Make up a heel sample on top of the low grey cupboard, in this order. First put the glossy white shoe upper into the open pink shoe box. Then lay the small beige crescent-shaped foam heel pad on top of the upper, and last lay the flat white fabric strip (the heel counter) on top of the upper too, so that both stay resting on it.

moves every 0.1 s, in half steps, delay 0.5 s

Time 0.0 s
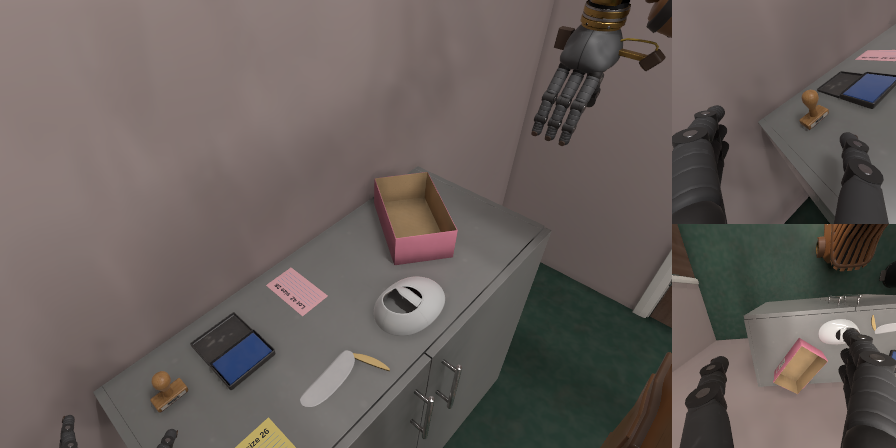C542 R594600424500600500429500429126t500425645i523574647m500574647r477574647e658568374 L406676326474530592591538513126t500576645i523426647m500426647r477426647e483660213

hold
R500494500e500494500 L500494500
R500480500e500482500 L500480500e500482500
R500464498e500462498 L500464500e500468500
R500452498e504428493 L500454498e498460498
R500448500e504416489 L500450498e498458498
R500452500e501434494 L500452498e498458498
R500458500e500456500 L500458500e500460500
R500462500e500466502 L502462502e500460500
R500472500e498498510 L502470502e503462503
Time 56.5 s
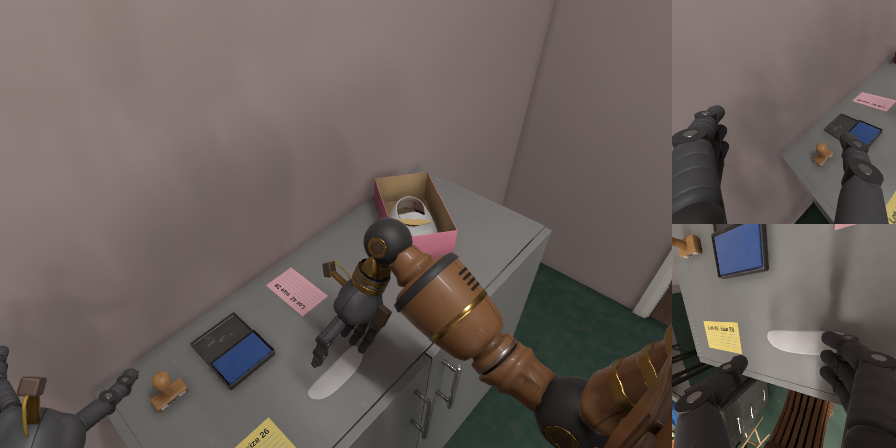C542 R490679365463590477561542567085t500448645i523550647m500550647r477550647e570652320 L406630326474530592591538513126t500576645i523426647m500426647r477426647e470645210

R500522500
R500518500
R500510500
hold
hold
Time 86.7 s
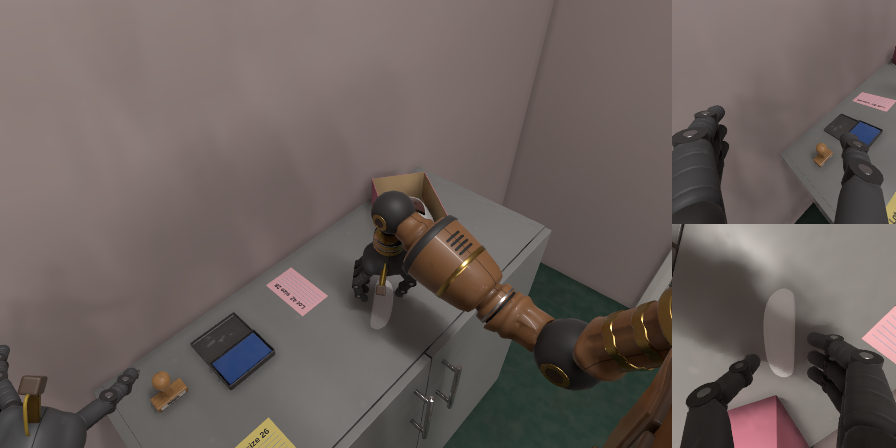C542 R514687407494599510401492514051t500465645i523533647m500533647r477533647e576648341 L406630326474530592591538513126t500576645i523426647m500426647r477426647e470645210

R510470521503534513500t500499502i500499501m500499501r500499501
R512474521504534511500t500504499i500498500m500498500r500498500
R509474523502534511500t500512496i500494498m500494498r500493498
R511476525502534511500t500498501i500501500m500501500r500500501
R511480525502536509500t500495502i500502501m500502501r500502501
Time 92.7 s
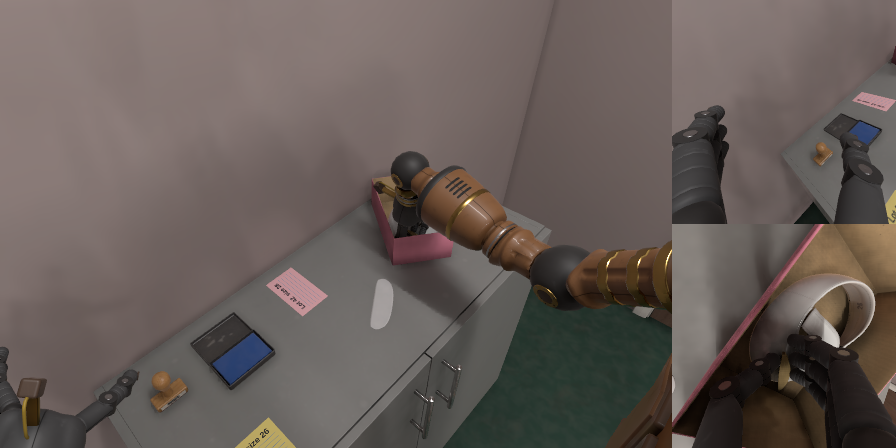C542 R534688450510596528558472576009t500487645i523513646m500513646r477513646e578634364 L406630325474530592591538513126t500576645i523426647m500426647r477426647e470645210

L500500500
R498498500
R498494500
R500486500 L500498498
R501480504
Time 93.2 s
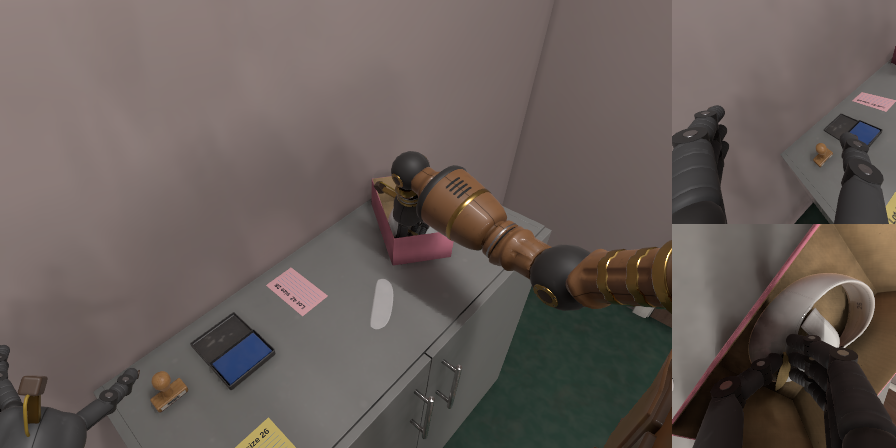C542 R534688450510596527558472576006t500489644i523512646m500513646r477512646e579634364 L406630326474530592591538513126t500576645i523426647m500426647r477426647e470645210

R498476508 L498500498
R498472510
R499464514
R501462515
R499466512
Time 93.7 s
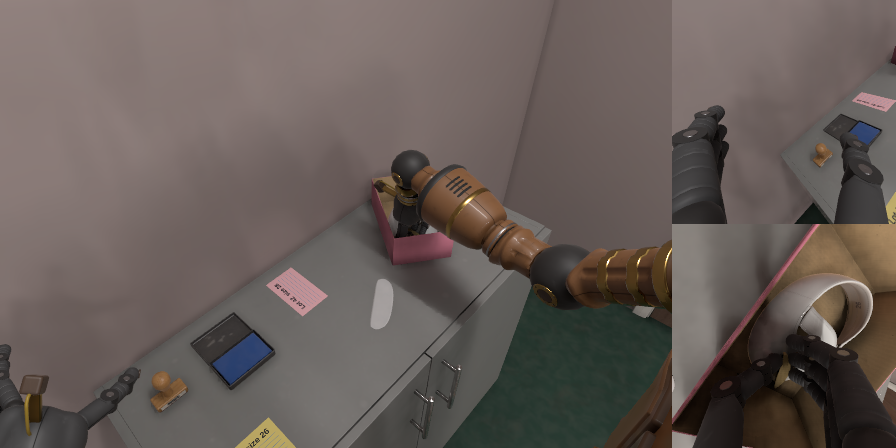C542 R534687450510596528558472576006t500489644i523511646m500512646r477511646e579634364 L406630326474530592591538513126t500576645i523426647m500426647r477426647e470645210

R500478508
R503490505
hold
hold
hold
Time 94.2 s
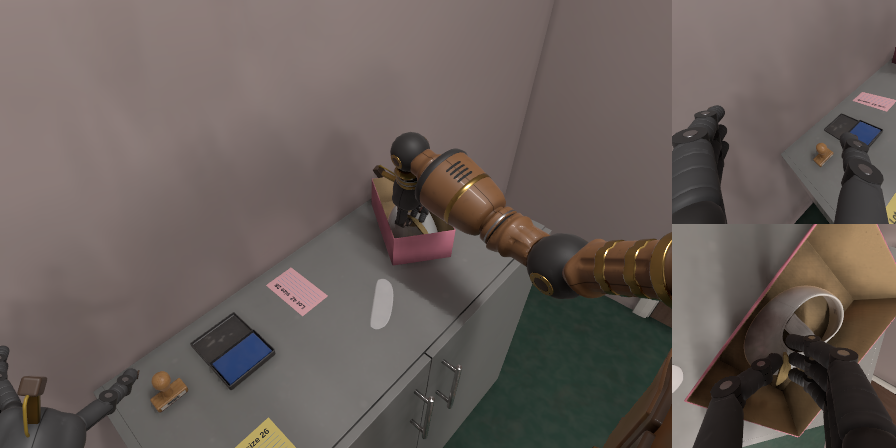C542 R534678453510596528558472576006t500489644i523511646m500512646r477511646e578631367 L406630326474530592591538513126t500576645i523426647m500426647r477426647e470645210

hold
L500498500
hold
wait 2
R501498496
hold
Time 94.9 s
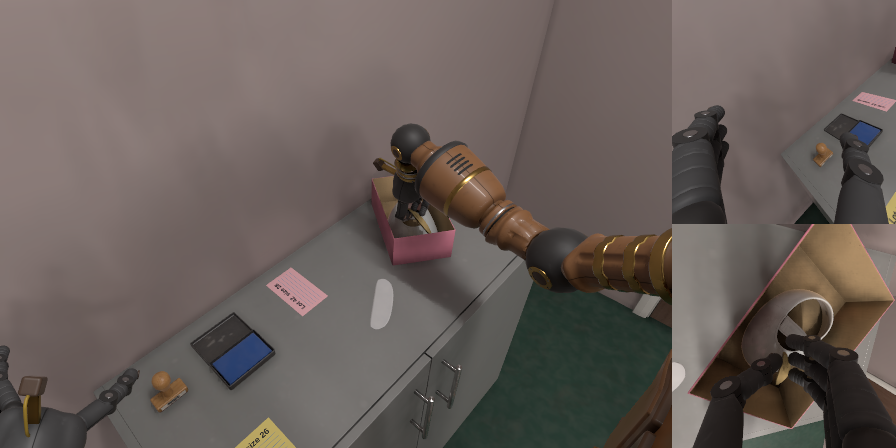C542 R534675455510596527558472576006t500489644i523511646m500512646r477511646e577630369 L406630326474530592591538513126t500576645i523426647m500426647r477426647e470645210

hold
hold
R501502504498492498500
R501502504497484495500 L501500504
R497504503495476495500
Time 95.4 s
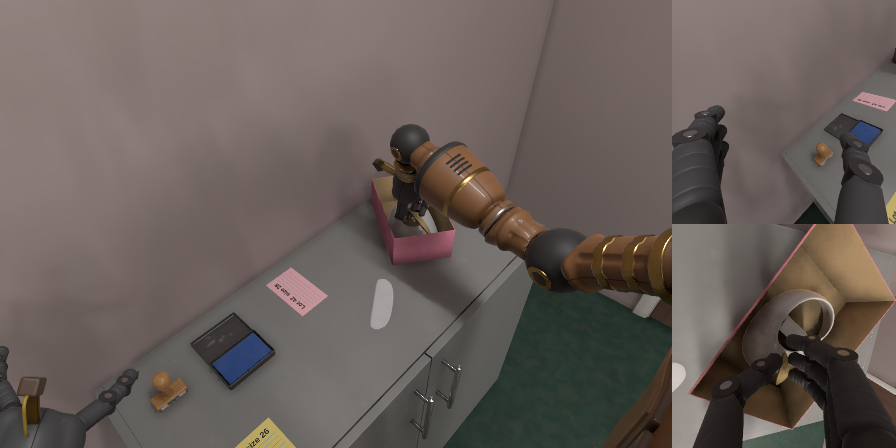C542 R534675454510596527558472577006t500489644i523511646m500512646r477511646e577630368 L406630326474530592591538513126t500576645i523426647m500426647r477426647e470645209

R494506501495468493500
R493506503495466493500
R493506503495464493500
R495506503495464493500
R493506503496464491500 L501498496
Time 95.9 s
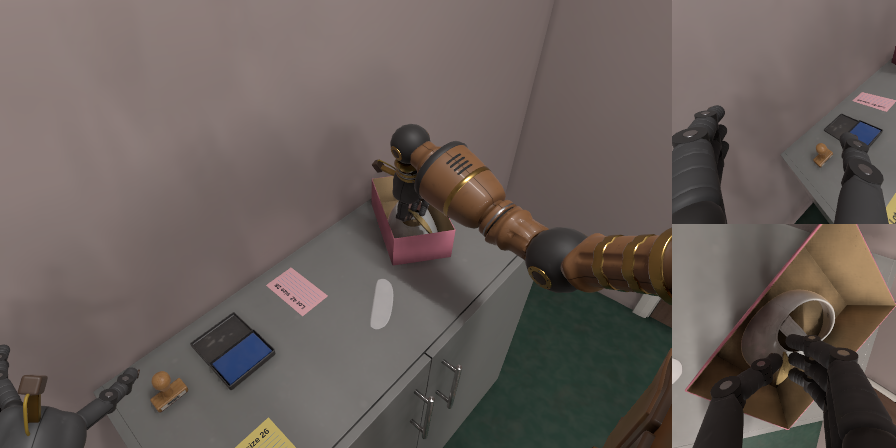C542 R534676455510596527553472580006t500489644i523511646m500512646r477511646e577630369 L406630326474530592591538513126t500576645i523426647m500426647r477426647e470645210

R493506503494464490500 L500498498
R489506502493464492500 L498500498
R489506504495466493500
R493506503495470493500
R498504502497478495500
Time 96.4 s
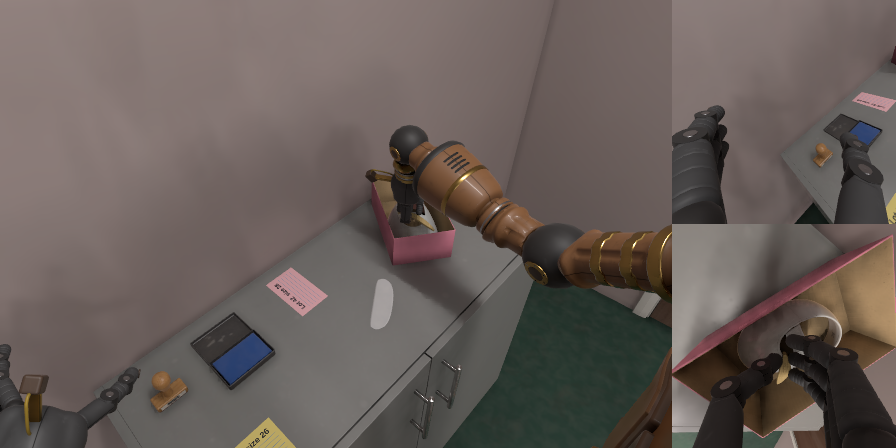C542 R533678456508596525522474594006t500489644i523511646m500512646r477511646e576628370 L406630326474530592591538513126t500576645i523426647m500426647r477426647e470645210

R500502502498484498500
hold
R502498500 L500500502
hold
hold
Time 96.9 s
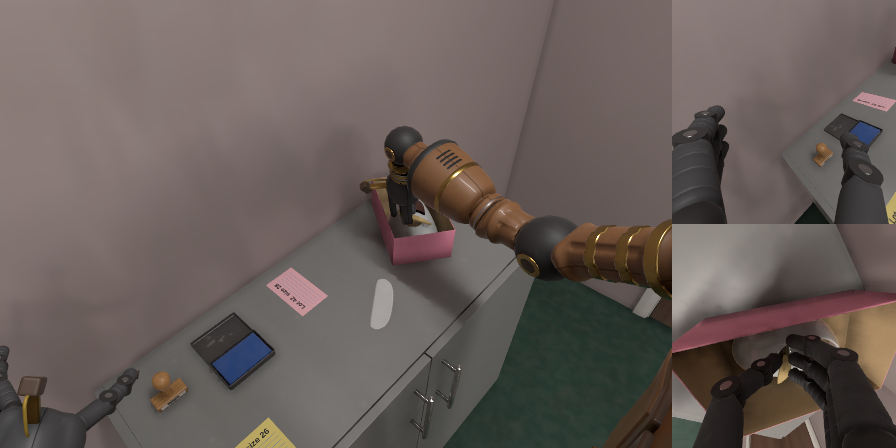C542 R530680457508597523488478597006t500489644i523511646m500512646r477511646e573625371 L406630326474530592591538513126t500576645i523426647m500426647r477426647e470645210

R502506498t500503499i500499500r500499499
R502514498t500506498i500497500m500496499r500497499 L500498498
R500516498t500508497i500496499m500495499
R498514498i500497499
R500514498t500504499
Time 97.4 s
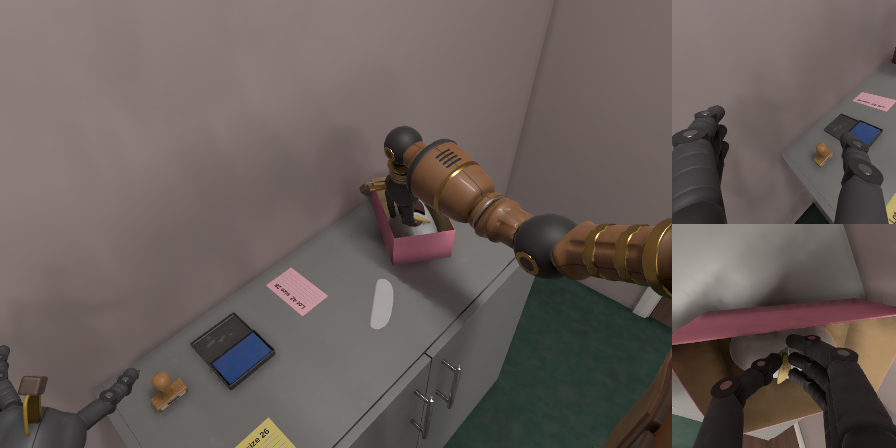C542 R530680457507597523481479596006t500489644i523511646m500512646r477511646e572625371 L406630326474530592591538513126t500576645i523426647m500426647r477426647e470645210

R500514500t500502500i500500501m500496499
R500508500t500498501i500502501m500498499r500502501
Rt500492501i500506501m500502499r500506501
Rt500488502i500509501m500504500r500509501
Rt500489502m500505500
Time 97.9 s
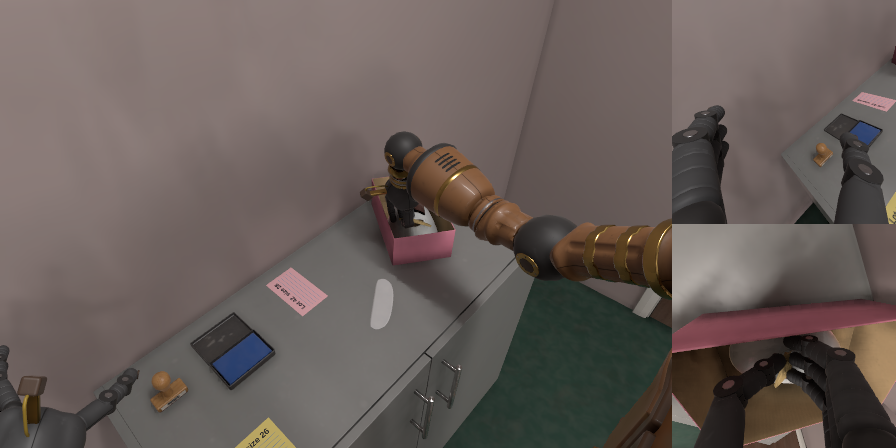C542 R530684457507597523481479596002t500493643i523508645m500512647r477509645e572626371 L406630326474530592591538513126t500576645i523426647m500426647r477426647e470645210

Rt500493501 L502498500
R502498498m500502500
L500498498
R502500502 L500500500
L500500502
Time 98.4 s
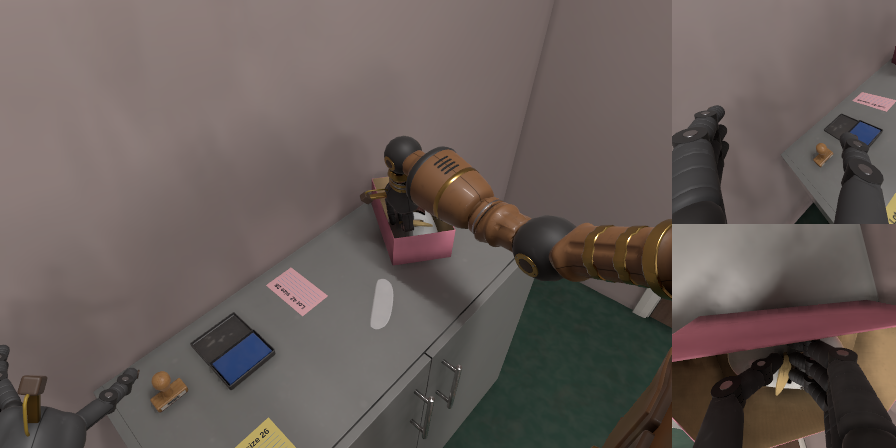C542 R530686457507597523481479596009t500488644i523513646m500514646r477513646e572626371 L406630326474530592591538513126t500576645i523426647m500426647r477426647e470645210

hold
hold
hold
hold
R498484498
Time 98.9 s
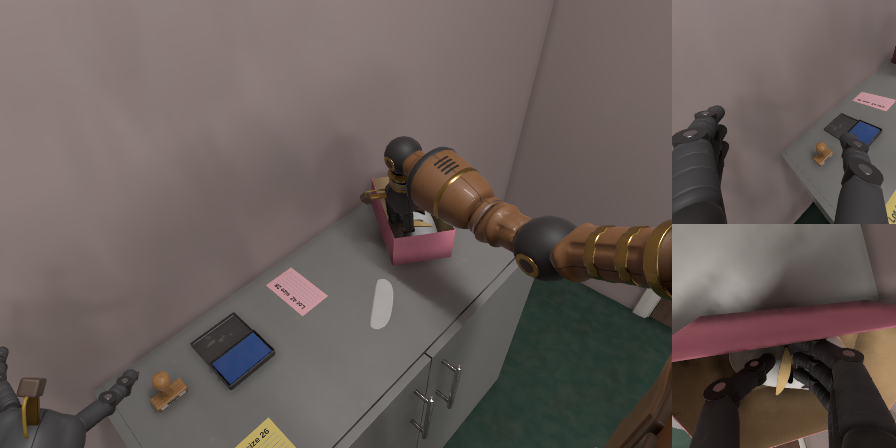C542 R530686456507597523481479596019t500481645i523517647m500518647r477517647e572626371 L406630326474530592591538513126t500576645i523426647m500426647r477426647e470645210

R500470498
R506460499
R510454500
R514442501
R520434500498500498500
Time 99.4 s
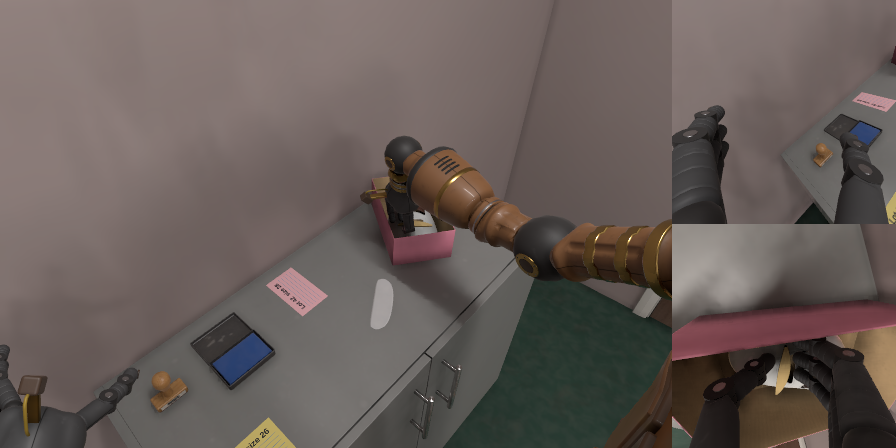C542 R530686457507597523481479596019t500481645i523518647m500518647r477517647e572626371 L406630326474530592591538513126t500576645i523426647m500426647r477426647e470645210

R518442500 L500500500
R513458499500500500500
R506478499
hold
hold
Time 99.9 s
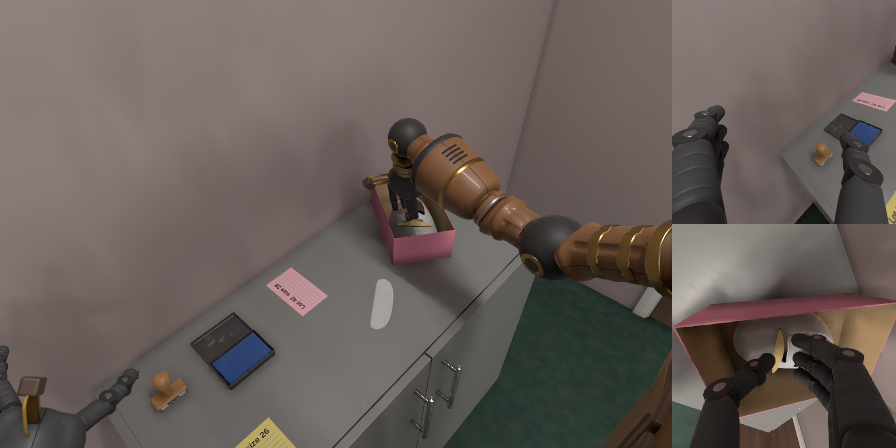C542 R532674457507597523481479596019t500481645i523518647m500518647r477517647e575626372 L406630326474530592591538513126t500576645i523426647m500426647r477426647e470645210

hold
R496498483503502507500t500496500i500504500m500504500r500504500
R488498461505506513500t500488500i500512500m500512500r500512500
R480500442508510518500t500480500i500520500m500520500r500520500 L502498498
R469500428511512523500t500474500i500525500m500523500r500525500 L500500498
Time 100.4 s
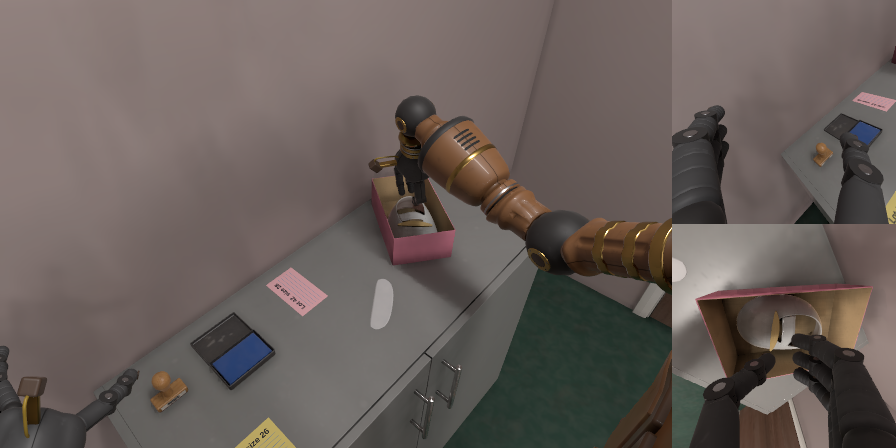C542 R535664456508597523481479596019t500481645i523518647m500518647r477517647e577625373 L406630326474530592591538513126t500576645i523426647m500426647r477426647e470645210

R465506417509512526500t500476500i500523500m500523500r500523500
R464514410504514528500
R464526410499516522500t500491499 L500498500
R465536415494514517500
R468546419487514514500
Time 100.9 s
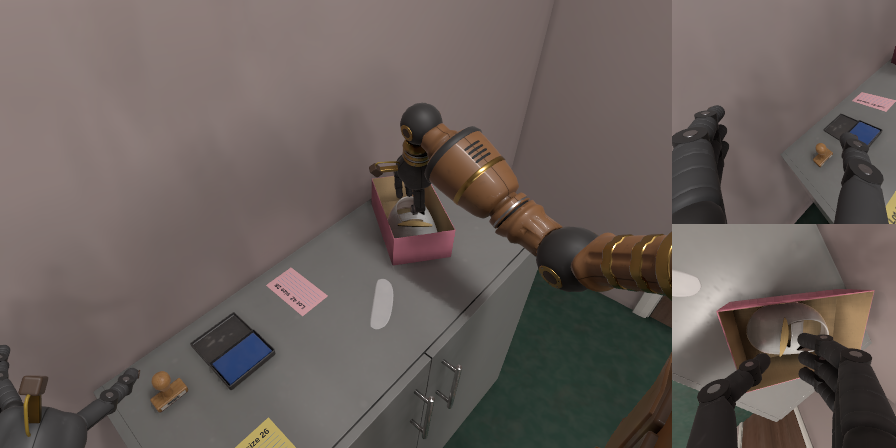C542 R533664449500596527487474596038t500472645i523528647m500528647r477527647e583632368 L406630326474530592591538513126t500576645i523426647m500426647r477426647e470645210

R469554424482514508500
R470552430480512506500
R474546439480510506500
R481536455487506505500
R488524469491504502500
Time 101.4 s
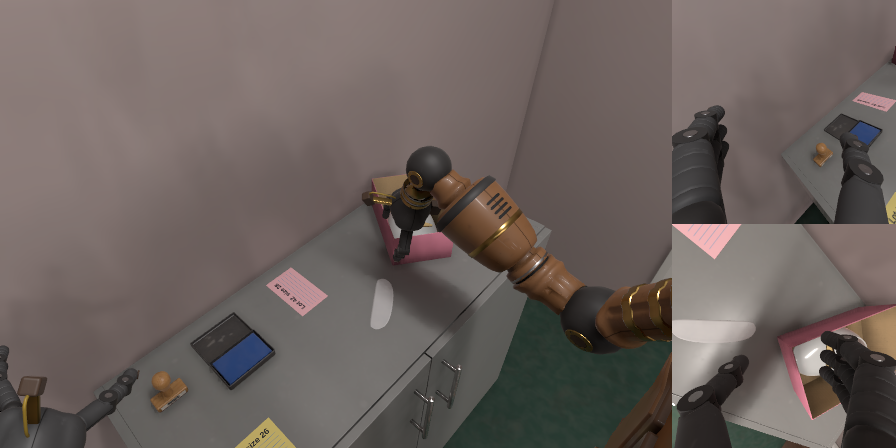C542 R522670425483594531507470595084t500449645i523550647m500550647r477550647e588646350 L406630326474530592591538513126t500576645i523426647m500426647r477426647e470645210

R495510485
R499502496498500502500
hold
hold
hold
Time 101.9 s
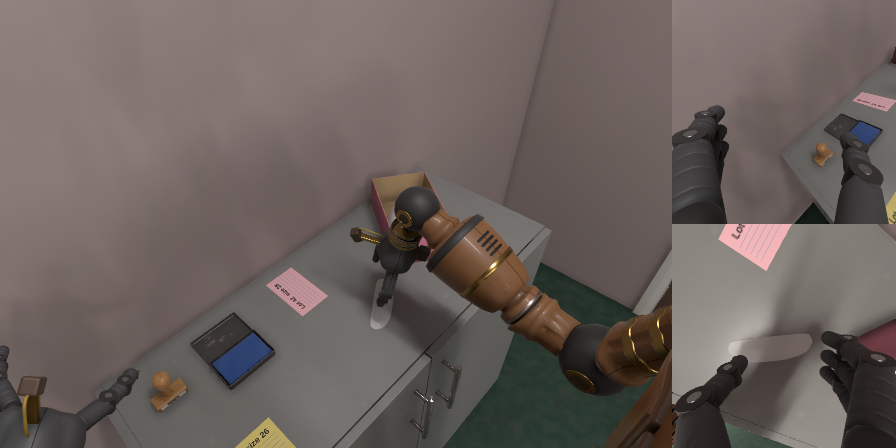C542 R514683407480596518519486597085t500448645i523550647m500550647r477550647e585651338 L406630326474530592591538513126t500576645i523426647m500426647r477426647e470645210

hold
R500498502
R498498502
hold
hold
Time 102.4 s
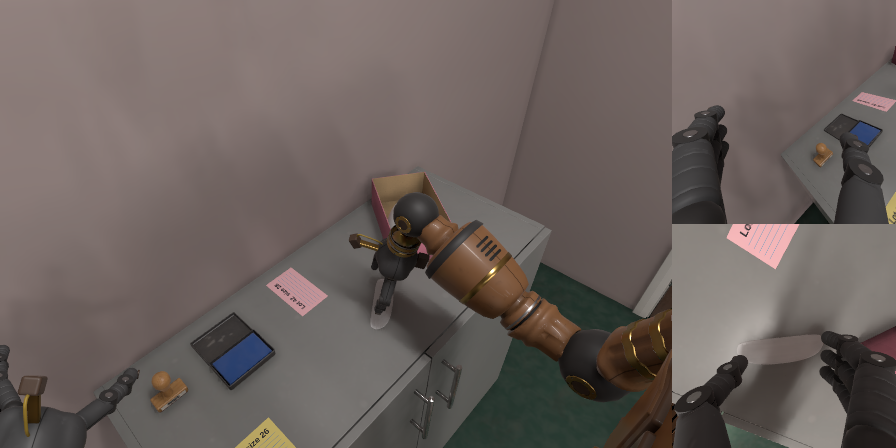C542 R514684405479597515519489597085t500448645i523550647m500550647r477550647e584651337 L406630326474530592591538513126t500576645i523426647m500426647r477426647e470645210

hold
R500504500497500495500
R500508502492500488500
R499514504485500483500
R497516503484500478500
R497518503486498481500
R498520502489498485500
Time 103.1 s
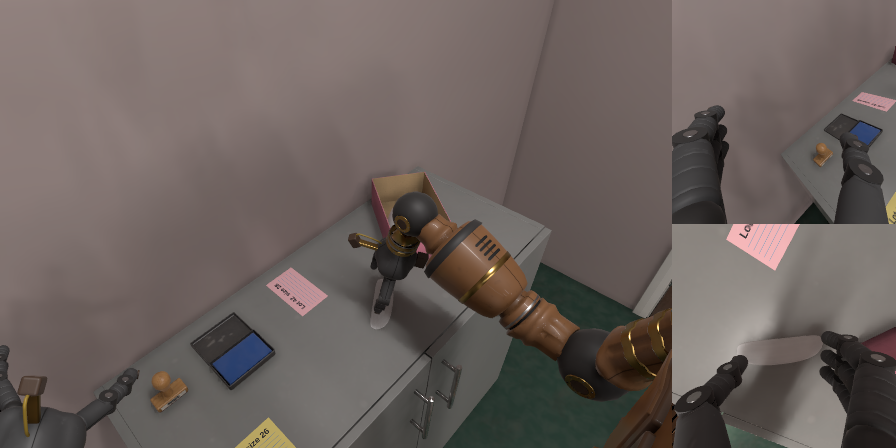C542 R514684405479597515519489597085t500448645i523550647m500550647r477550647e584651337 L406630326474530592591538513126t500576645i523426647m500426647r477426647e470645210

R500522500492500490500
R502522500497500495500
R502522500500500498500
R500520500
R500510500
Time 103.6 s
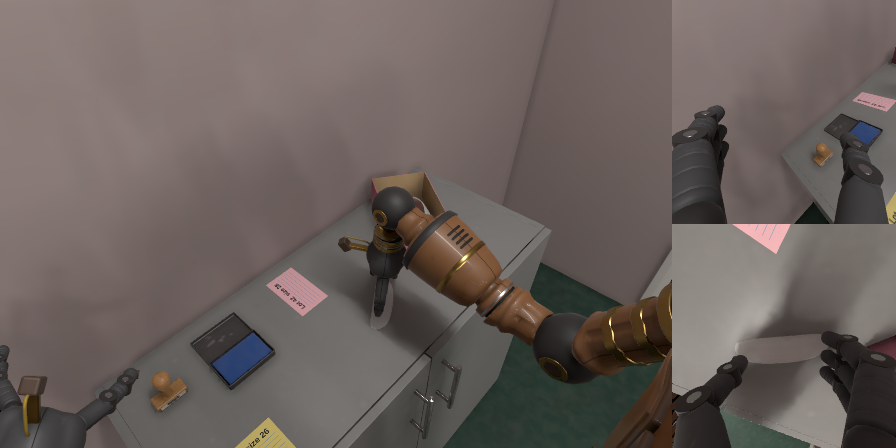C542 R513688406495600504518497598085t500448645i523550647m500550647r477550647e575647343 L406630326474530592591538513126t500576645i523426647m500426647r477426647e470645210

R500504500
hold
hold
Rt500506500i500496500m500496500r500496500 L502498500
Rt500514500i500489500m500488500r500488500
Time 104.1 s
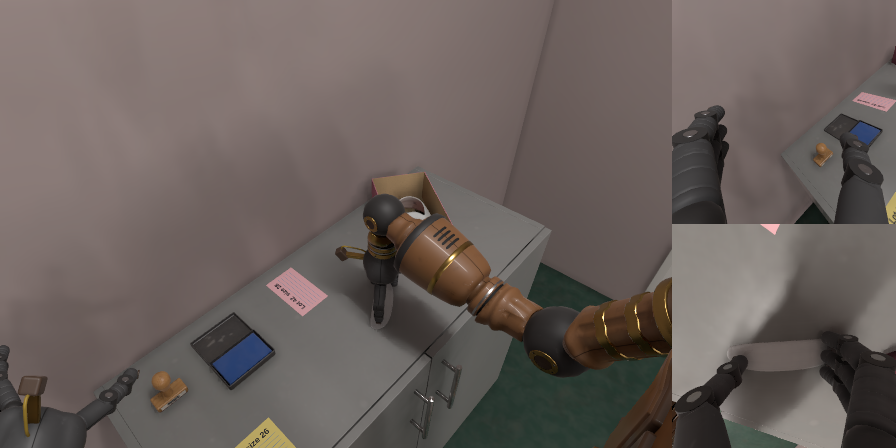C542 R513695406500600500518500598085t500448645i523550647m500550647r477550647e572646344 L406630326474530592591538513126t500576645i523426647m500426647r477426647e470645210

Rt500513500i500489500 L500500502
Rt500509500i500488500m500488500r500488500 L499500504
Rt500505500i500488500m500488500r500488500
Rt500506500i500488500m500488500r500488500
Rt500511500i500488500m500488500r500488500
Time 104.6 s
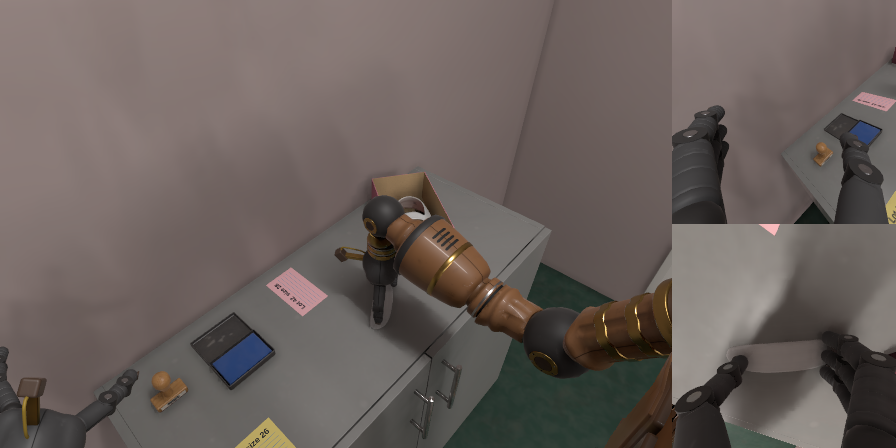C542 R513695406500600501517499598084t500449645i523550647m500551647r477550647e572646343 L406630325474530592591538513126t500576645i523426647m500426647r477426647e470645210

R501504496t500512500i500493500m500488500r500495500
Rt500512500i500494500m500495500r500494500
Rt500507500i500496500m500495500
Rt500505500m500496500
Ri500499500m500499500r500499500
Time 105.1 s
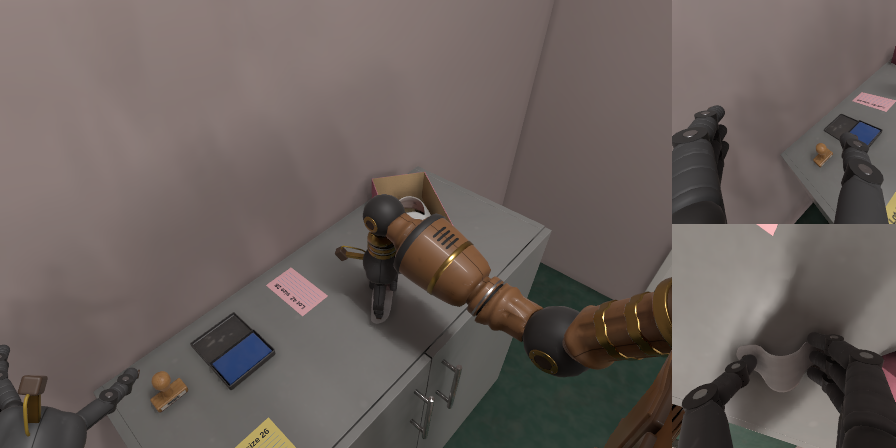C542 R513695406500600501518499598058t500460645i523533647m500535647r477533647e572646344 L406630326474530592591538513126t500576645i523426647m500426647r477426647e470645210

Rt500505499i500497499m500498499r500497499
Rt500509498i500495499m500496499r500495499
Rt500512497i500493498m500494499r500494498
Rr500494499 L500500500
Ri500495499m500496499
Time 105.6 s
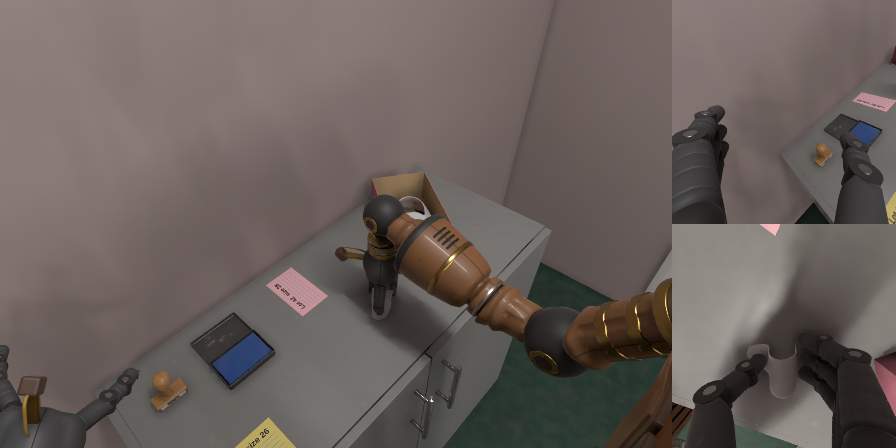C542 R513694406500600500518500598037t500471645i523524647m500526647r477524647e572646344 L406630326474530592591538513126t500576645i523426647m500426647r477426647e470645210

Rt500502500i500498500m500498500
R500502500t500499501
R500500500t500497502i500500501m500500501r500500501
R500490500
R502480502
R504474509
R507468516t500499500
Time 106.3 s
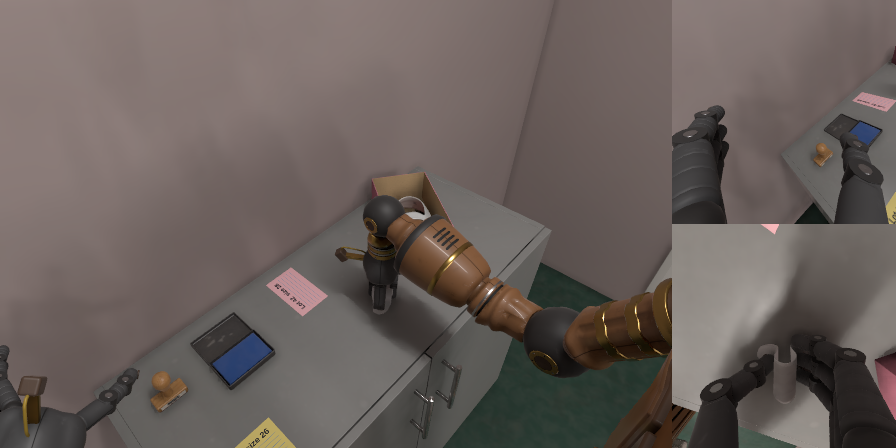C542 R513695406500600500518500598020t500482643i523517645m500519645r477517645e572646344 L406630326474530592591538513126t500576645i523426647m500426647r477426647e470645210

R510462529
R514456538
R517452545
R517454543
R513464534
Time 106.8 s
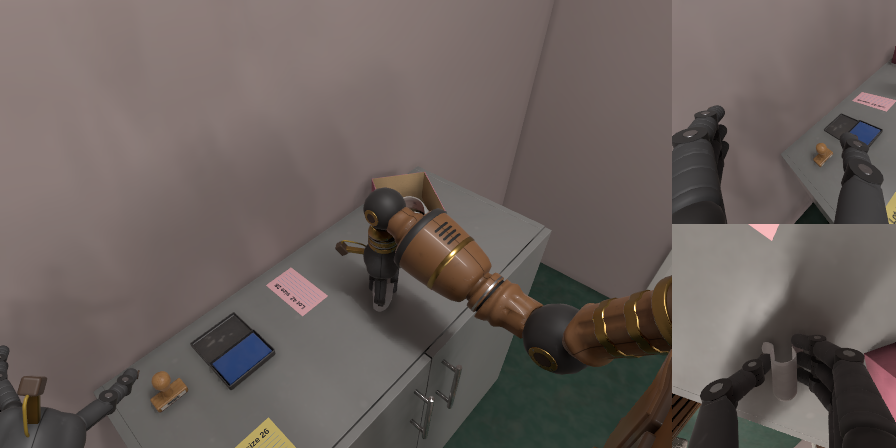C542 R514690407500600500518500598023t500479644i523517646m500520646r477518646e572645345 L406630326474530592591538513126t500576645i523426647m500426647r477426647e470645210

R508476520
R504486511
hold
hold
hold
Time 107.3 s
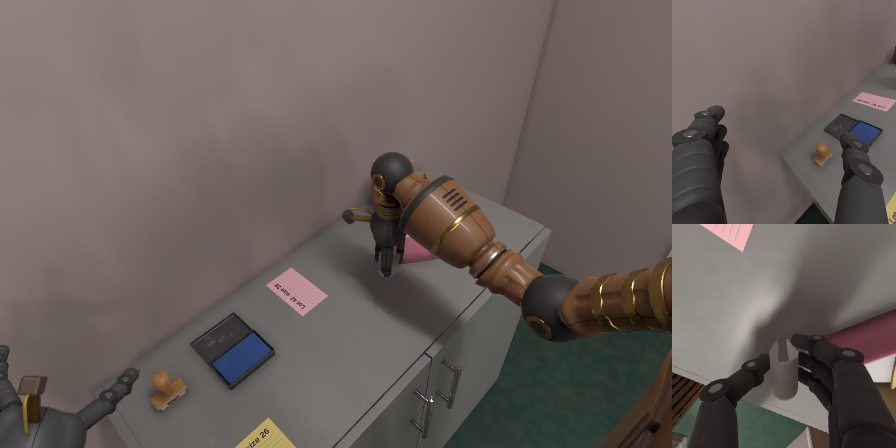C542 R518678418500600500518500598024t500478644i523517646m500520646r477518646e573640354 L406630326474530592591538513126t500576645i523426647m500426647r477426647e470645210

R502486500505500503500
R503472505515500507500
R506458510522498513500
R510446512527498516500
R512440521529498517500
R513444536529496517500
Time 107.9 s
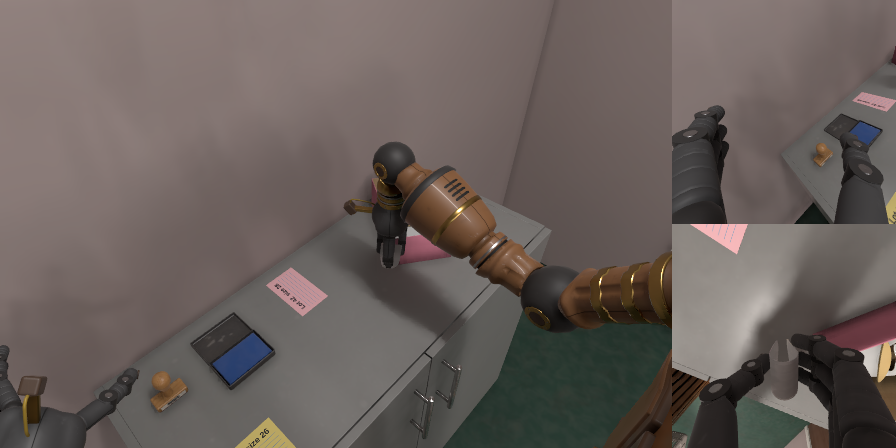C542 R519676420500600500518500598024t500478644i523517646m500520646r477518646e574638357 L406630326474530592591538513126t500576645i523426647m500426647r477426647e470645210

R519462563521492509500
R528484588509490498500
R531504601500490490500
R533514601495490487500
R535516595493490484500 L502500500
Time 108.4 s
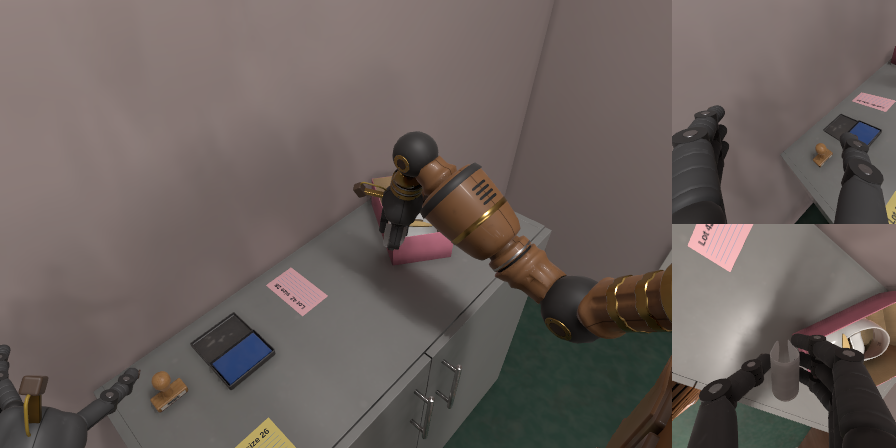C542 R521664424488597522518481597024t500478644i523517646m500520646r477518646e582642355 L406630326474530592591538513126t500576645i523426647m500426647r477426647e470645210

R531516591495492485500
R527514582497492487500
R523512573496492489500
R519510562496494491500
R514508548498496491500
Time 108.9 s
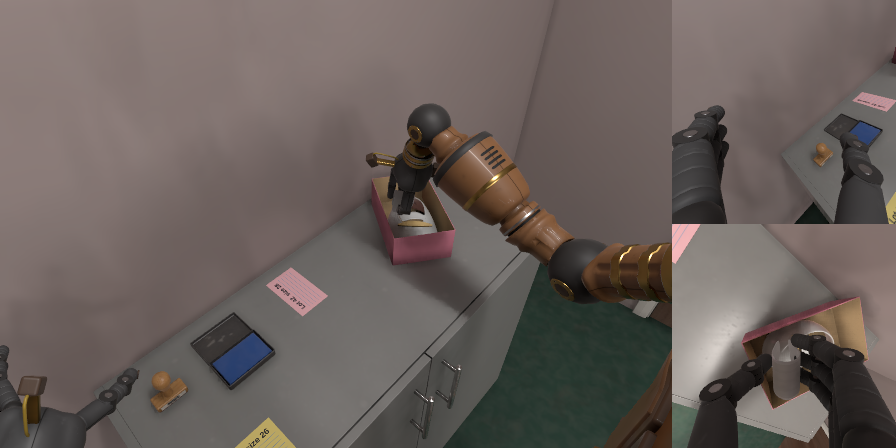C542 R527660448488595527508474596024t500478644i523517646m500520646r477518646e585632368 L406630326474530592591538513126t500576645i523426647m500426647r477426647e470645210

R510506531499496494500
R503502513
hold
L500498500
hold
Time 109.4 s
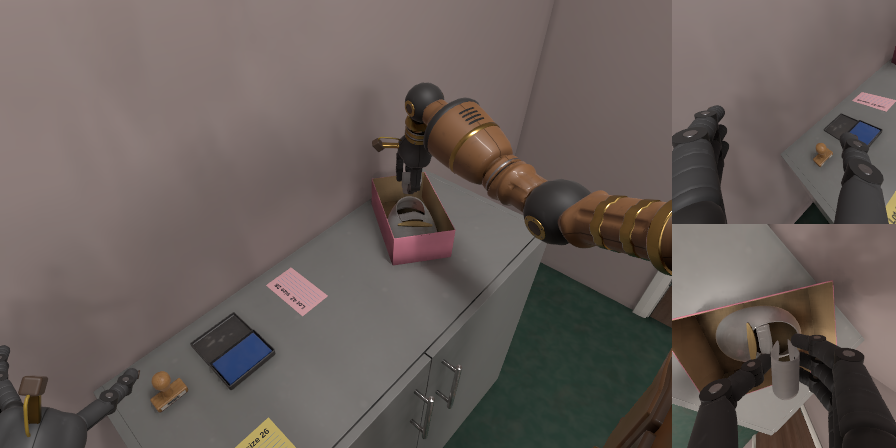C542 R535664470497598521498479598024t500478644i523517646m500520646r477518646e576614381 L406630326474530592591538513126t500576645i523426647m500426647r477426647e470645210

hold
hold
hold
hold
R500522498
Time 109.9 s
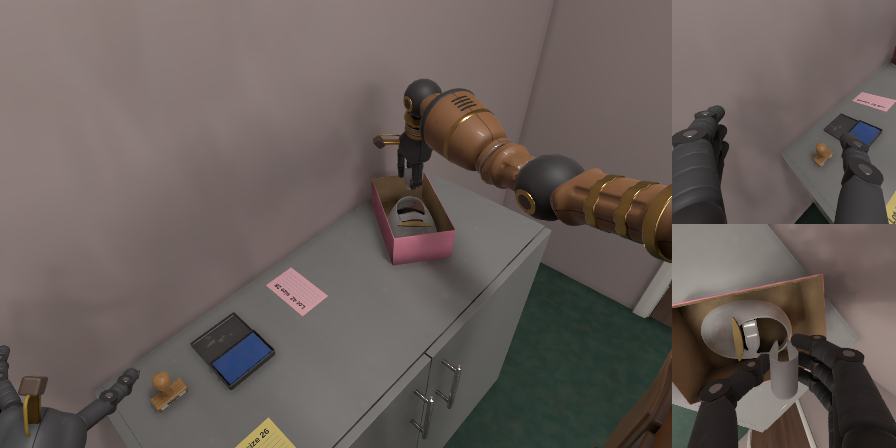C542 R536665474499598520496480598024t500478644i523517646m500520646r477518646e573607384 L406630326474530592591538513126t500576645i523426647m500426647r477426647e470645210

R500542500
R500546500
R500536500
R500520500t500497501i500504501m500503501r500503501
Rt500492501i500510501m500509501r500510501
Rt500489500i500514500m500512500r500514500
Rt500489500i500512500m500510500
